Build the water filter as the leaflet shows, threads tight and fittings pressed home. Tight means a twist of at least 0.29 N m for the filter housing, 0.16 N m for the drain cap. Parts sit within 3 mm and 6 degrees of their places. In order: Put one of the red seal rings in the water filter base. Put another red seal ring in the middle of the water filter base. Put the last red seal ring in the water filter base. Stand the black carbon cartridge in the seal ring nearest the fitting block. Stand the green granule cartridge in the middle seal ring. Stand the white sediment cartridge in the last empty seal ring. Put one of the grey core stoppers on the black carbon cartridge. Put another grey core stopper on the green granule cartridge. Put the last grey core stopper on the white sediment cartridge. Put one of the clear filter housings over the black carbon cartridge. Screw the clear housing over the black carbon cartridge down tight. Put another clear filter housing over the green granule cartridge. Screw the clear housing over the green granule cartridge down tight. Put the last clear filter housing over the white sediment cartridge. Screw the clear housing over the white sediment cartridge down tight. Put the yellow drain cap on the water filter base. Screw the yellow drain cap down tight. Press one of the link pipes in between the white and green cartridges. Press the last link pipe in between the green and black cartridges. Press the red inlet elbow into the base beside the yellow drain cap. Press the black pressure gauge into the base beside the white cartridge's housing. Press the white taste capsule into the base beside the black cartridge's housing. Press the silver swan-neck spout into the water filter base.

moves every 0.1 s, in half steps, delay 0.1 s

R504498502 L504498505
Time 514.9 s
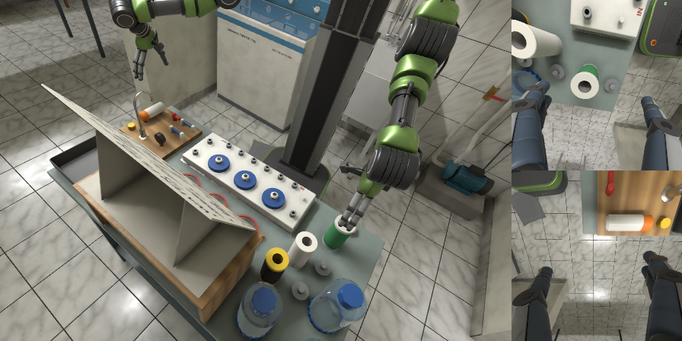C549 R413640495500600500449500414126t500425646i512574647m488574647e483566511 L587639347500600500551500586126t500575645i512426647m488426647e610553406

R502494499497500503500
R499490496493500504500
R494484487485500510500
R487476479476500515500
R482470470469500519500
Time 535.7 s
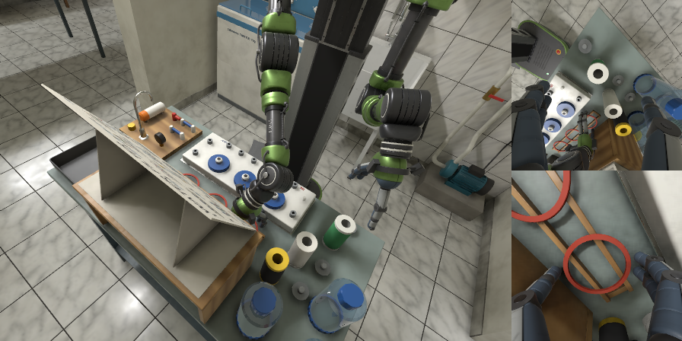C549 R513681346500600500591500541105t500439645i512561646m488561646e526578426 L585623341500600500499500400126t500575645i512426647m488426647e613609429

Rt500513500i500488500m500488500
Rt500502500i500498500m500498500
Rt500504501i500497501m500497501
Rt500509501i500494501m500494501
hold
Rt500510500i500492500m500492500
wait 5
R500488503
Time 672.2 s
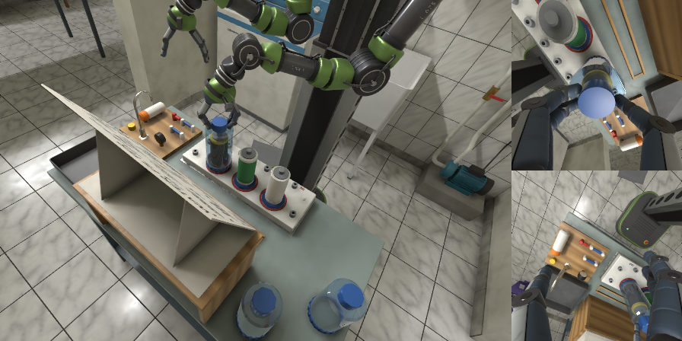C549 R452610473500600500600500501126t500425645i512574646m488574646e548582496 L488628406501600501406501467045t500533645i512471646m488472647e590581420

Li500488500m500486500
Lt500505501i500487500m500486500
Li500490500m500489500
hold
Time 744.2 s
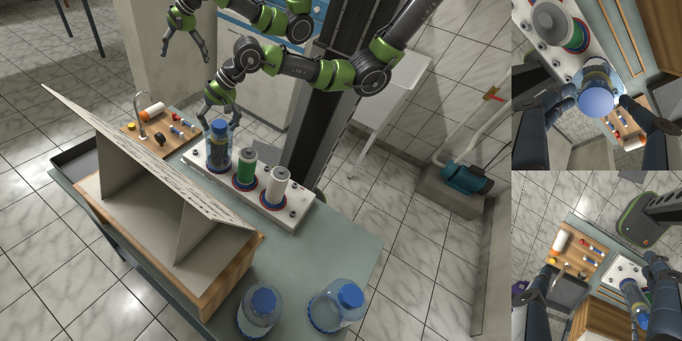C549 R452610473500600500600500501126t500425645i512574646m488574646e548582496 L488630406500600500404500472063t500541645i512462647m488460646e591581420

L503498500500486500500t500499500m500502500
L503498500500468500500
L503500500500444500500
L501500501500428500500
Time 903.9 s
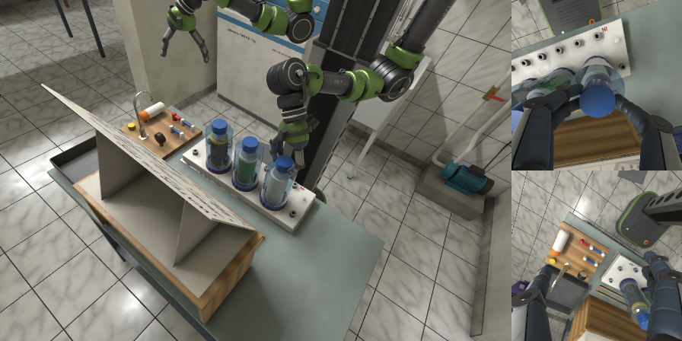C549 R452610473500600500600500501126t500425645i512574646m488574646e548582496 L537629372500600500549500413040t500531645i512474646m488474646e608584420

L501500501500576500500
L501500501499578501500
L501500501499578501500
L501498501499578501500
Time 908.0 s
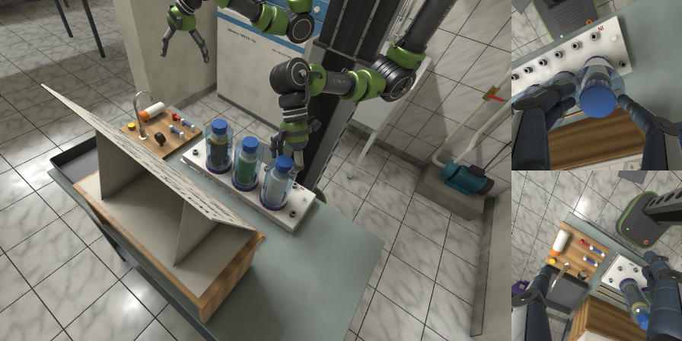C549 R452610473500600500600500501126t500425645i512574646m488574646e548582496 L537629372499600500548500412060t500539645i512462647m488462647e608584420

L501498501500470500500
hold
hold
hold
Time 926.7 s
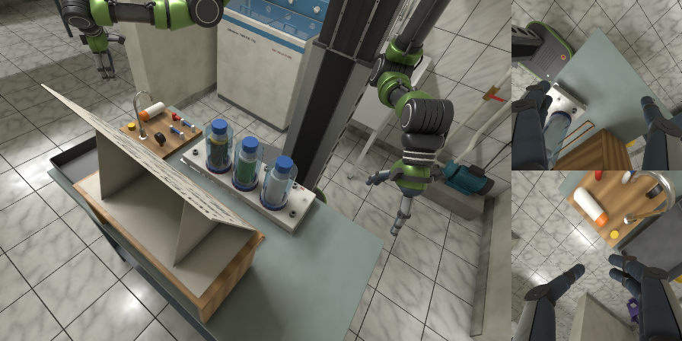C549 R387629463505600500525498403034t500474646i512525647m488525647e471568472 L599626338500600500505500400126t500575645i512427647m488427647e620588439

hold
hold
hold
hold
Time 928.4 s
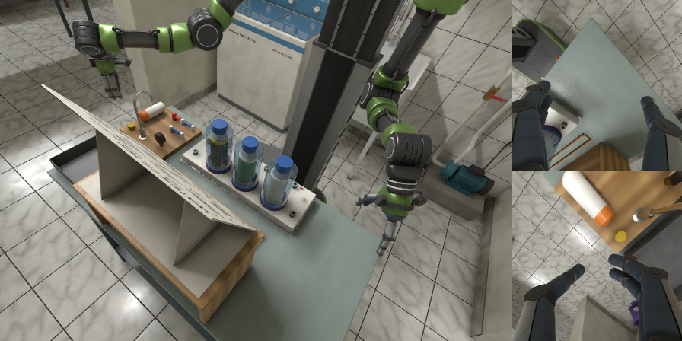C549 R387650463505600499524498403034t500474645i512525647m488525647e470586472 L599646335500600500504500400126t500575645i512427647m488427647e618607435

hold
hold
R501500501
hold
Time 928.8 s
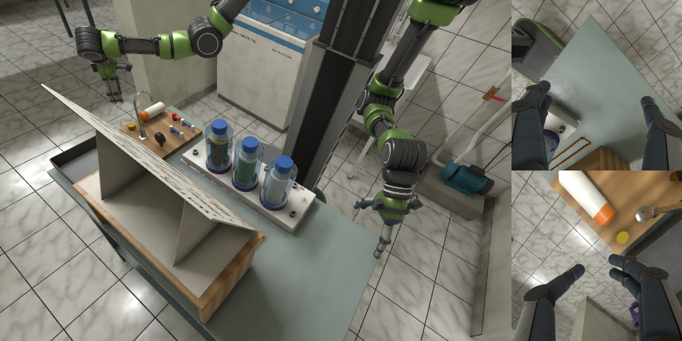C549 R387653463505600499524498403034t500474645i512525647m488525647e471592472 L599649335500600500504500400126t500575645i512427647m488427647e618613434

hold
R504504496
R507508490t500499500i500501500m500501499
R510520480
R516530471t500499500
R519540464t500499500m500501500
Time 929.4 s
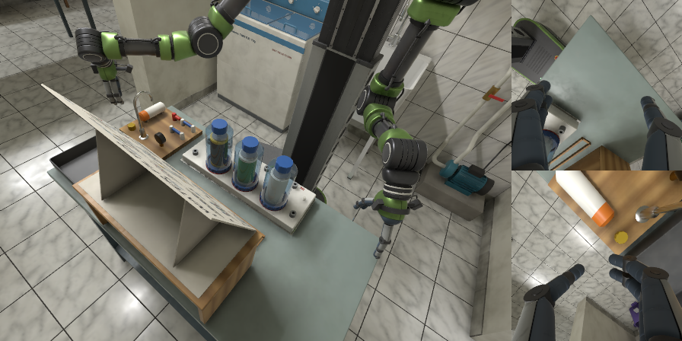C549 R387654462505600499524498403035t500473645i512526647m488526646e471592472 L599649335500600500504500400126t500575645i512427647m488427647e618613434

R523544459t500499500i500501500
R523544459
R524542462
R525540469
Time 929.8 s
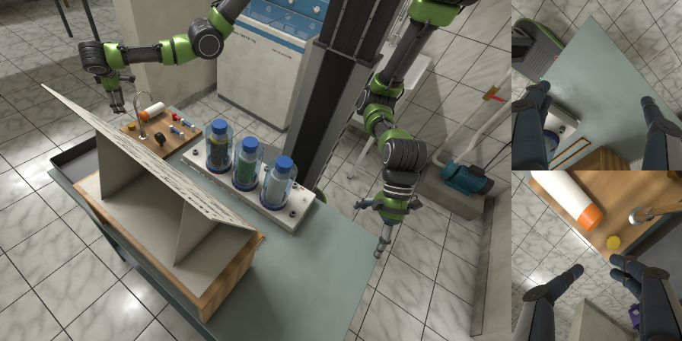C549 R390661456505600500524498403037t500472645i512527647m488526646e472592469 L599649335500600500504500400126t500575645i512427647m488427647e618613434

R526536475
R527534479
R529532483
R525530487
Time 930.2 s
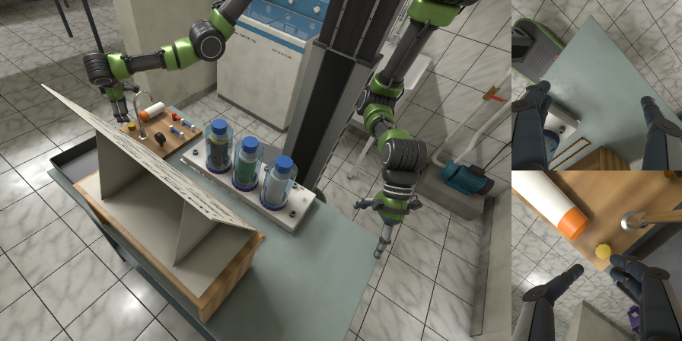C549 R394667451505600500524498403037t500472645i512527647m488526646e473593467 L599649335500600500504500400126t500575645i512427647m488427647e618613434

R521528492
R514526494
R510526498
R506524500
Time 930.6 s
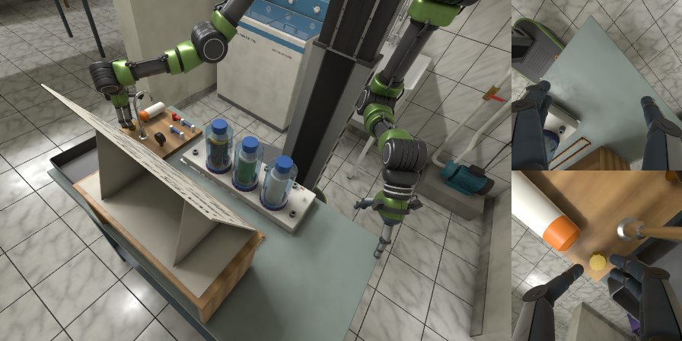C549 R397672449505600500524498403037t500472645i512527647m488526646e475594466 L599649335500600500504500400126t500575645i512427647m488427647e618613434

R503522500
R501516501
R501510501
R501504501
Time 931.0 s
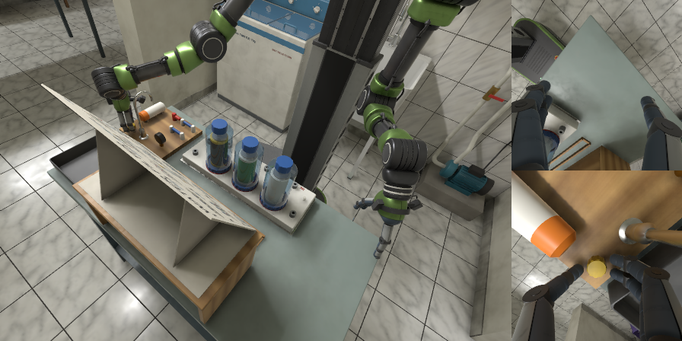C549 R397676449505600499524498403037t500472645i512527647m488526646e474593466 L599649335500600500504500400126t500575645i512427647m488427647e618613434

hold
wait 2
Rt500504500i500495500m500496500
Rt500505500i500494500
Rt500505500m500495500
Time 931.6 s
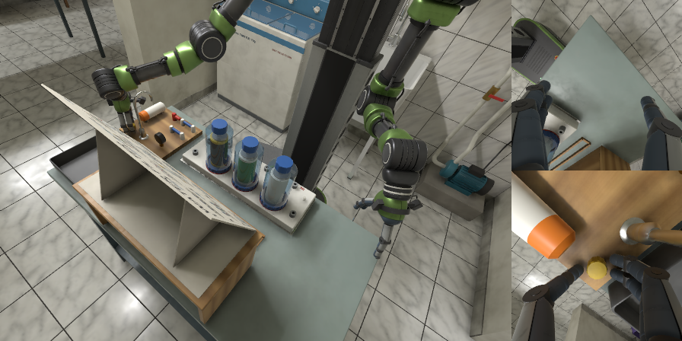C549 R397677449505600499524498403036t500473645i512526647m488526646e473593466 L599649335500600500504500400126t500575645i512427647m488427647e618613434

Rt500505500i500494500m500496500
Rt500505500i500494500m500496500
Rt500505500i500494500m500496500
Rt500499500i500499499m500496500
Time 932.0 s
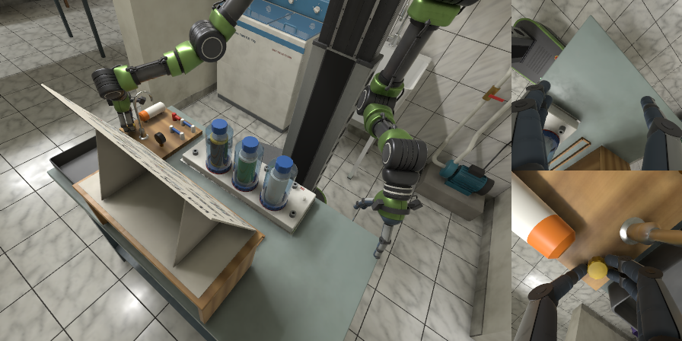C549 R397677449505600499524498403023t500479645i512519647m488520646e473593466 L599649335500600500504500400126t500575645i512427647m488427647e618613434

Rt500499500m500496500
Rm500495500
Rm500499500
Rt500505498i500497499m500499499
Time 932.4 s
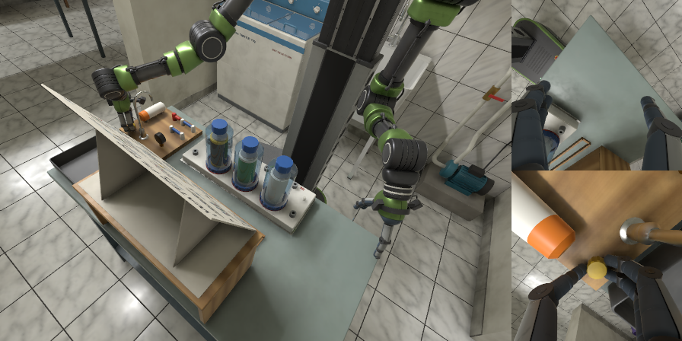C549 R397677449505600499524498403022t500478646i512519646m488516647e473593466 L599649335500600500504500400126t500575645i512427647m488427647e618613434

Rt500509497i500494498m500496498
Rt500511497i500492498m500494498
Rt500507498i500493498
Rm500495498
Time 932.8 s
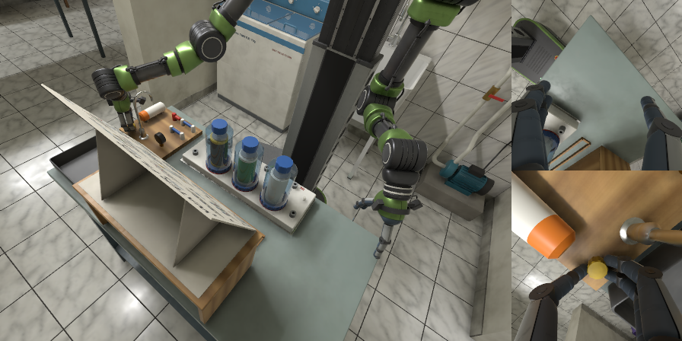C549 R397677449505600499524498403019t500481645i512518646m488516646e473593466 L599649335500600500504500400126t500575645i512427647m488427647e618613434

hold
hold
hold
hold
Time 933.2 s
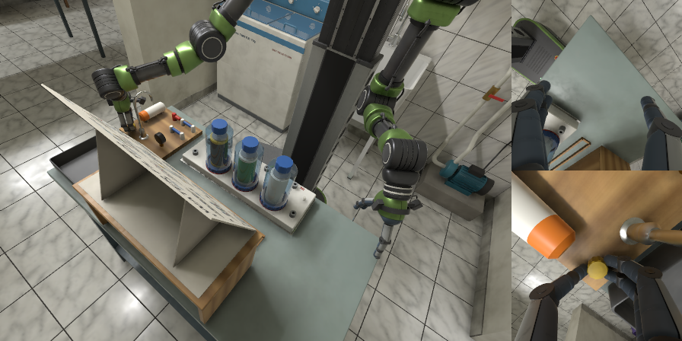C549 R397677449505600499524498403019t500481645i512518646m488516646e473593466 L599649335500600500504500400126t500575645i512427647m488427647e618613434

hold
R503494503
R503492503
R503486503
R500480503
R496474504
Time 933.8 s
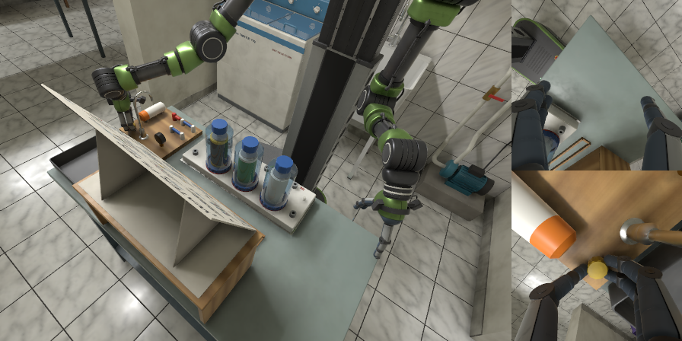C549 R397676449505600499524498403019t500481645i512518646m488516646e474593466 L599649335500600500504500400126t500575645i512427647m488427647e618613434

R493472507
R485470511
R479470514
R474470517
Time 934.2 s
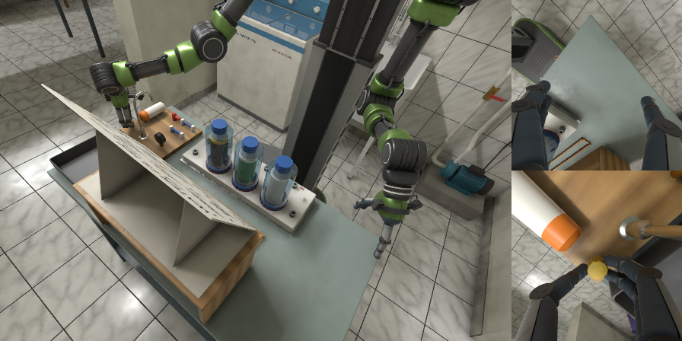C549 R396672450505600499524498403019t500481645i512518646m488516646e474593467 L599649335500600500504500400126t500575645i512427647m488427647e618613434

R474472517
R478478515
R485484511
R492490506
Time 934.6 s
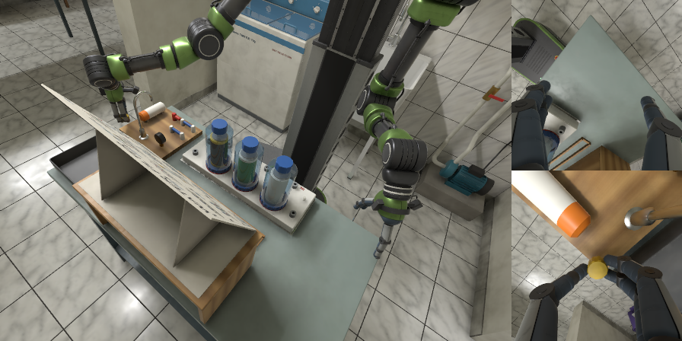C549 R392668453505600499524498403019t500481645i512518646m488516646e471591467 L599649335500600500504500400126t500575645i512427647m488427647e618613434

hold
hold
hold
R501496501 L501498501
R501486501e496486499 L501490501e500490497
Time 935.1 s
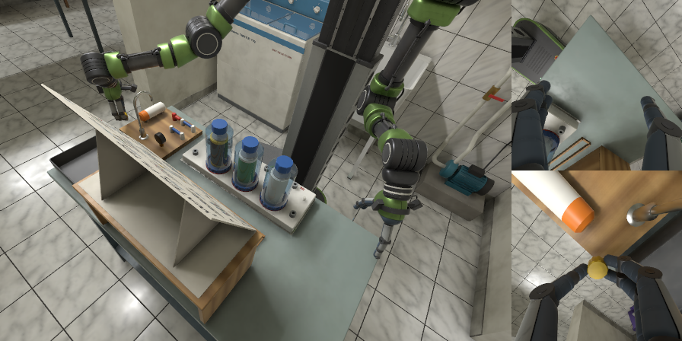C549 R390667453505600499524498403019t500481645i512518646m488516646e470591467 L599649335500600500504500400126t500575645i512427647m488427647e618613434

R501470501e496470499 L501472501e500474497
R503452500e499454499 L501454501e500458497
R504438501e500446500 L503438500e498448496
R504432501e500442500 L503432500e498444496
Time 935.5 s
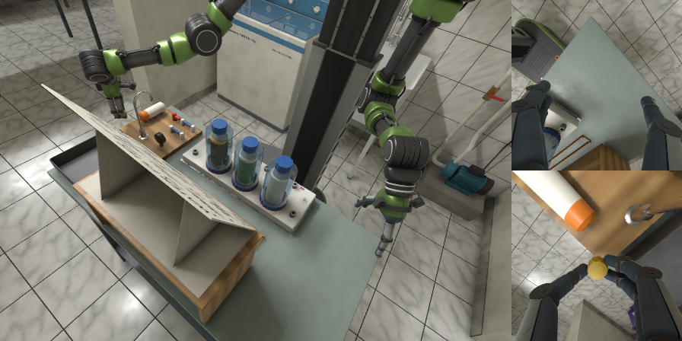C549 R390664453505600499524498403019t500481645i512518646m488516646e470587467 L599646335500600500504500400126t500575645i512427647m488427647e618610434

R504434501e499440499 L503436500e498442496
R501446501e494436497 L501450501e500442500
L501470501
hold
